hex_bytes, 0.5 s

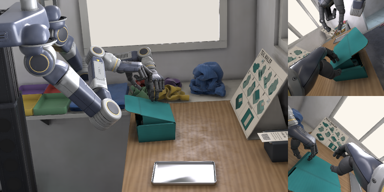R -38 599 1775, 42 91 2, 90 -43 5, 31, tips 15 24 124, 24 70 126, 6 70 125, -9 41 66, -22 39 59. L -4 705 1880, 2 93 -37, -31 36 88, 27, tips 15 -25 124, 24 -67 125, 6 -68 125, -10 -40 66, -21 -39 59. Base. Camera 810, -2 34 94, 100 6 0

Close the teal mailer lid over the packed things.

8108028058008008009317FF7908097F987A8198038498108007F783680B80180D800800800800800800B868008008007F67F3807800800800800800800800800800800800800
